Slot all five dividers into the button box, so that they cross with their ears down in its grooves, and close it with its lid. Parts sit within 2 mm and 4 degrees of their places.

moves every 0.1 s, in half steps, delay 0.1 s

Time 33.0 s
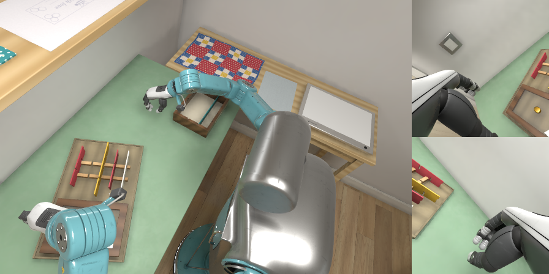C554 R491706417494600501403494525015t515532624i521561625m504562625e578689438 L454655288500600500594500465096t515512623i521394624m504394625e483658228

R436506432500492502500
R436506432502490500500
R433504433502490500500
R433504433500490502500
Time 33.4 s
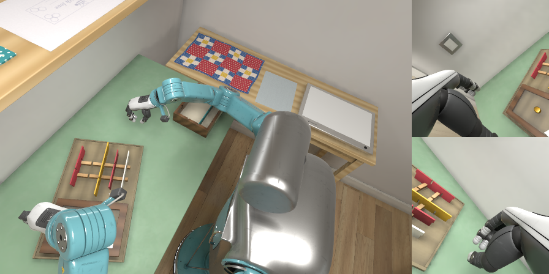C554 R477707403494600501402494518015t515532624i521561625m504562625e561692430 L454656288500600500594500465096t515512623i521394624m504394625e483658228

R433504433500490502500
R431506435500492502500
R431506435500492502500i500501500m500501500
R429506437500490502500
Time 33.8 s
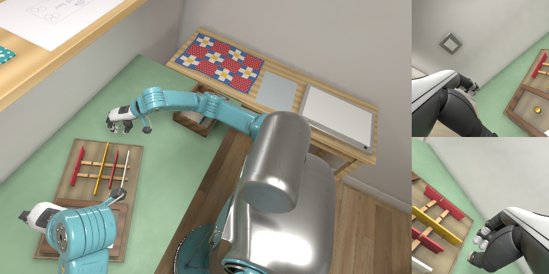C554 R462708389494600501401494511015t515532624i521561625m504562625e547692420 L454656288500600500594500465096t515512623i521394624m504394625e483658228

R426508440500490502500
R426512444500492502500t500499500
R425514448500492502500
R428520453500494502500
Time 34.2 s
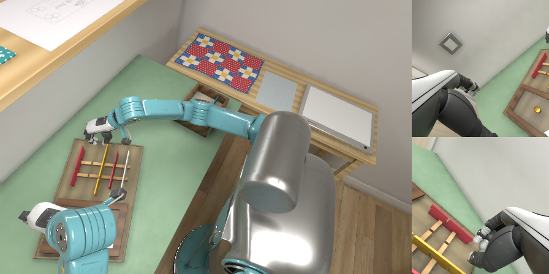C554 R447710376494600500400494505016t515532624i521562625m504563625e535689406 L454656288500600500594500465096t515512623i521394624m504394625e483658228

R434530458
R449538466
R463542476
R479538489
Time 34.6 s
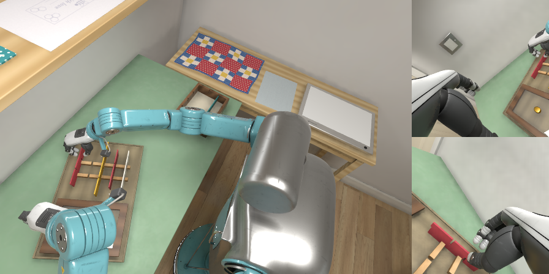C554 R433716367494600500400494502017t515531624i521562625m504563625e527685392 L454656288500600500594500465096t515512623i521394624m504394625e483658228

R493530495
R498518500
R500506500500500500500
hold
